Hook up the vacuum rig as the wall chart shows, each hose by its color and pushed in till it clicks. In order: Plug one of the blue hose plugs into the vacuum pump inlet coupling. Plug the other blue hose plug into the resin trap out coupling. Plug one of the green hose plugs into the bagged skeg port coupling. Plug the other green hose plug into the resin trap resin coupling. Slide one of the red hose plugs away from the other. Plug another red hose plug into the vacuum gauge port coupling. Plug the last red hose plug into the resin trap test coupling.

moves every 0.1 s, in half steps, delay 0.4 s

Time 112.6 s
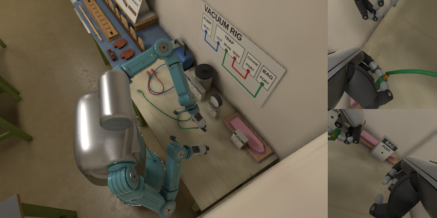C560 R527770333512599503598488518014t517526606i517568608m506543574e478771274 L535776375517598512443500582003t518466606i518441608m507455563e488690446

hold
hold
hold
hold
hold
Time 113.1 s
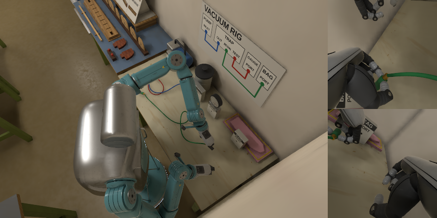C560 R529770313512599502599488510014t517526606i517568608m506543574e475771259 L541776355518598511450500587003t518466606i518441608m507455563e500690429

hold
hold
L508504492
L517508487
L525510483
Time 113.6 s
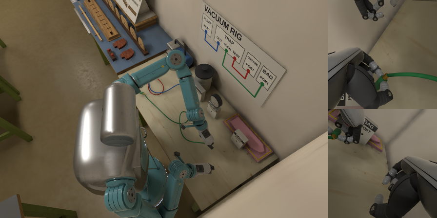C560 R529770314512599501599488510014t517526606i517568608m506543574e475771259 L540776355518598510450500587003t518466606i518441608m507455563e500690429

L531512482
L533514480e514514471
L535514482498498502500e511524477
L537514482
L535512480e512524475
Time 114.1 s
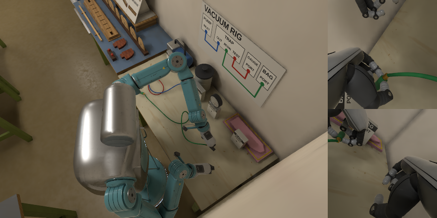C560 R529770314512599501599488510014t517526606i517568608m506543574e475771259 L544777353518598510450500587003t518466606i518441608m507455563e502691426

L533516480e511530479
L533514484
L527508486500500500500e505520480
L519506487
L510504493
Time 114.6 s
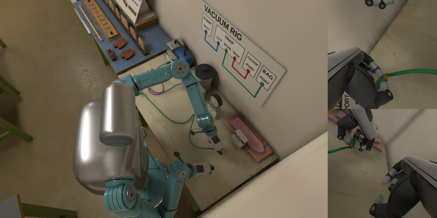C560 R529770314512599501599488510014t517526606i517568608m506543574e475770259 L553781348517598510449500586003t518466606i518441608m507455563e505695418

hold
hold
hold
hold
hold
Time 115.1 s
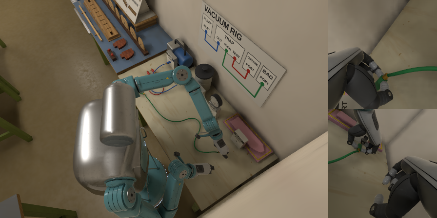C560 R529770314512599501599488510014t517526606i517568608m506543574e475770259 L559784344516598510449500586003t518466606i518441608m507455563e507700414

hold
L500500502
hold
hold
hold
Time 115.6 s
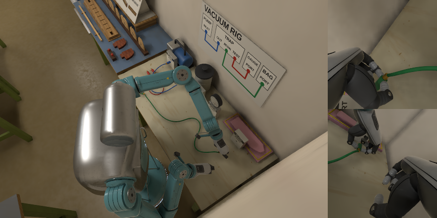C560 R529770314512599501599488510014t517526606i517568608m506543574e475770259 L559784344517598510449500586003t518466606i518441608m507455563e507700414

L508502502e500510504
L514502507
L519502511e500518508
L523502513
L525502516
L529502516
